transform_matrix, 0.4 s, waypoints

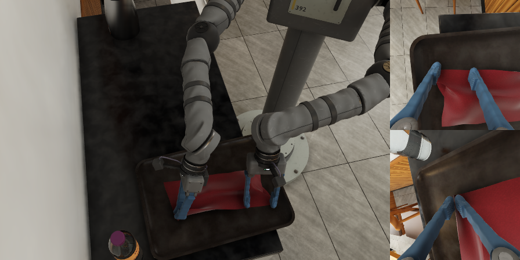R 844 -205 930, 51 -5 -86, -77 -47 -44, 2. L 730 0 928, 40 14 -91, 34 -94 0, 60. Camera 1115 -63 1865, -50 -18 -85, -34 94 0
right matrix: 0.376 -0.771 0.515 0.844 -0.884 -0.465 -0.051 -0.205 0.279 -0.436 -0.856 0.930; gripper: 0.002
left matrix: 0.853 0.338 0.397 0.730 0.307 -0.941 0.143 0.000 0.422 0.000 -0.907 0.928; gripper: 0.060

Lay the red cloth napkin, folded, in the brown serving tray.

right matrix: 0.376 -0.771 0.514 0.844 -0.884 -0.465 -0.051 -0.205 0.279 -0.435 -0.856 0.929; gripper: 0.000
left matrix: 0.836 0.427 0.344 0.730 0.420 -0.902 0.098 0.000 0.352 0.062 -0.934 0.968
